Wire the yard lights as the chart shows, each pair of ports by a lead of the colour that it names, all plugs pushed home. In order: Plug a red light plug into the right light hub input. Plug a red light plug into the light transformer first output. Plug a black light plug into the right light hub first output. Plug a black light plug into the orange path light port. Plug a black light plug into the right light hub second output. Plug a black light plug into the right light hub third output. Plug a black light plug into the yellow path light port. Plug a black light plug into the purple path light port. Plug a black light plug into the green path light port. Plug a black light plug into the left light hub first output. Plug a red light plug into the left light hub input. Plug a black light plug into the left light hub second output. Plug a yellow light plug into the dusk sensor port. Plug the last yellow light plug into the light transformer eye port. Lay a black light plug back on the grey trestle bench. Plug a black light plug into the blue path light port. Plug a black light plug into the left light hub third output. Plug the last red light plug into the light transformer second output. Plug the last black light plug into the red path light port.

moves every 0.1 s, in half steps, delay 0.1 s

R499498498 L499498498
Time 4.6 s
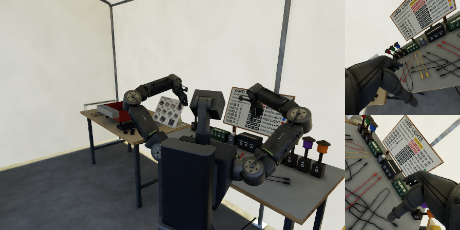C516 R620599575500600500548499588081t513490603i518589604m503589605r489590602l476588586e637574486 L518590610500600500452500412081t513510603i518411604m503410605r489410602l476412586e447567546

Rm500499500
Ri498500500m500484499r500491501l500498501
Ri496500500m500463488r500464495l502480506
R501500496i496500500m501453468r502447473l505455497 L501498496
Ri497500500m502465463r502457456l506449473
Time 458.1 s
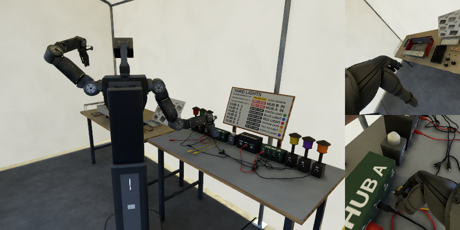C516 R590677693511582556552543426003t515525591i515546593m506537556r492535549l482534545e507631647 L332533714500600500516500401081t513510603i518411604m503410605r489410602l476412586e316510622

R509498503501518497500
R510498505499518498500
R508498504499514498500
hold
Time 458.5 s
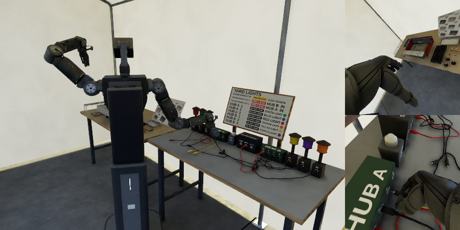C516 R592677694516582555546543422003t515525591i515546593m506537556r492535549l482534545e508630650 L332533714500600500516500401081t513510603i518411604m503410605r489410602l476412586e316510622

hold
hold
hold
hold
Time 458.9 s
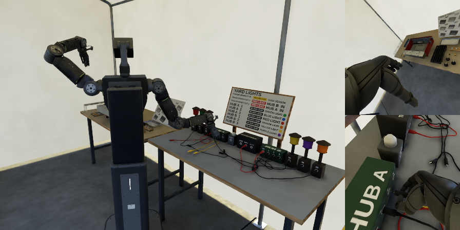C516 R592677694518582554544542421003t515525591i515546593m506537556r492535549l482534545e508630651 L332533714500600500516500401081t513510603i518411604m503410605r489410602l476412586e316510621

hold
hold
hold
hold
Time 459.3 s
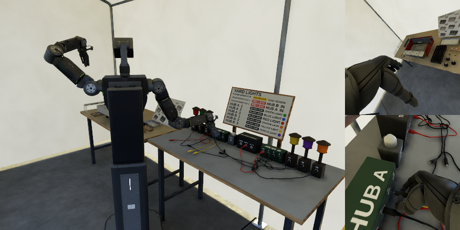C516 R592677694518582554544542421003t515525591i515546593m506537556r492535549l482534545e508630651 L332533714500600500516500401081t513510603i518411604m503410605r489410602l476412586e316510622

hold
hold
hold
hold
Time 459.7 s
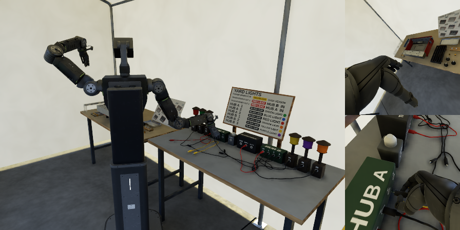C516 R592677694518582554544542421003t515525591i515546593m506537556r492535549l482534545e508630651 L332533714500600500516500401081t513510603i518411604m503410605r489410602l476412586e316510622

hold
hold
hold
hold
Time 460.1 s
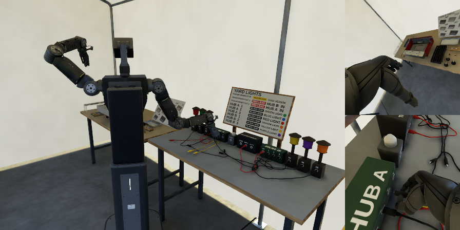C516 R592677694518582554544542421003t515525591i515546593m506537556r492535549l482534545e508630651 L332533714500600500516500401081t513510603i518411604m503410605r489410602l476412586e316510622

hold
hold
hold
hold
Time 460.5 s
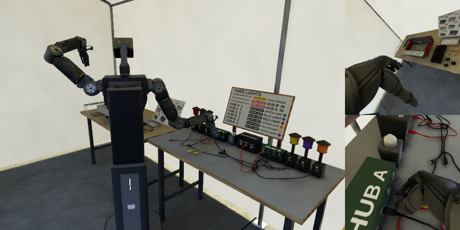C516 R592677694518582554544542421003t515525591i515546593m506537556r492535549l482534545e508630651 L332533714500600500516500401081t513510603i518411604m503410605r489410602l476412586e316510622

hold
hold
hold
hold
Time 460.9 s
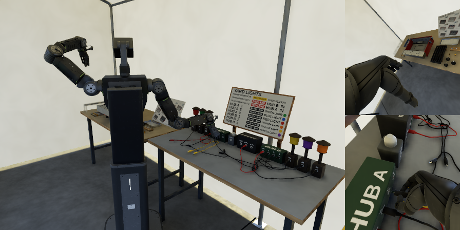C516 R592677694518582554544542421003t515525591i515546593m506537556r492535549l482534545e508630651 L332533714500600500516500401081t513510603i518411604m503410605r489410602l476412586e316510622

hold
hold
hold
hold
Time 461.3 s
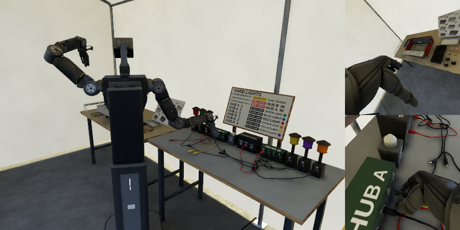C516 R592677694518582554544542421003t515525591i515546593m506537556r492535549l482534545e508630651 L332533714500600500516500401081t513510603i518411604m503410605r489410602l476412586e316510622

hold
hold
hold
hold
